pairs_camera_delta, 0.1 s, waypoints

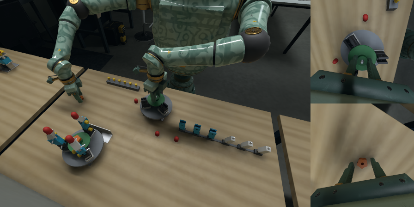R -419 -36 796, 2 62 78, -33 -74 59, 49. L 3 -30 673, 1 62 78, 57 -65 51, 28. Base. Camera 615, -2 -62 -79

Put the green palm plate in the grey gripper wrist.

R: position x=+0 y=+1 z=+2 rotation rx=+0.0 ry=-0.1 rz=-0.2 | L: position x=+1 y=+2 z=+2 rotation rx=+0.4 ry=+0.1 rz=-0.2 grip=-28 | base forward=+0 left=+1 turn_left=+0.0
